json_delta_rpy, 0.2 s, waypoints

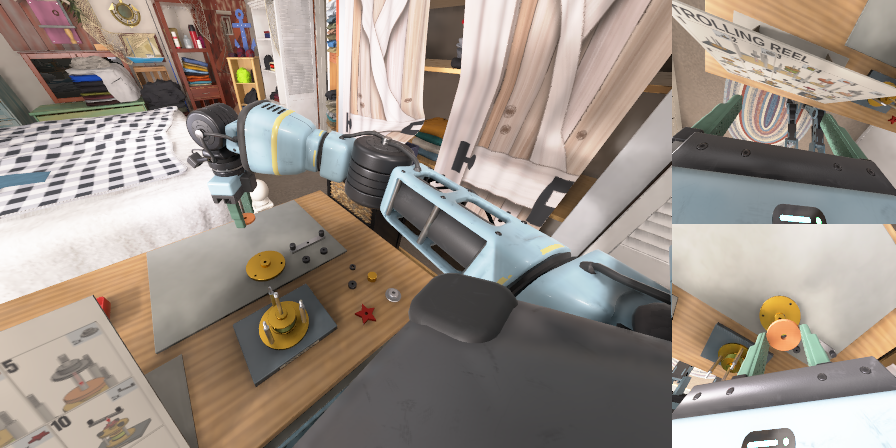R 652 -180 173, 1 0 -100, 70 -71 1, 44. L 436 283 338, 0 0 -100, 0 -100 0, 110. Base. Head -42 39. Camera 178 -57 502, 58 -52 -63, -66 -75 0

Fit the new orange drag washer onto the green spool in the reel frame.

{"right": {"position": {"x": -15.1, "y": 2.6, "z": 0.0}, "rotation": {"roll": 0.4, "pitch": -0.3, "yaw": -1.5}, "grip": 0.32}}
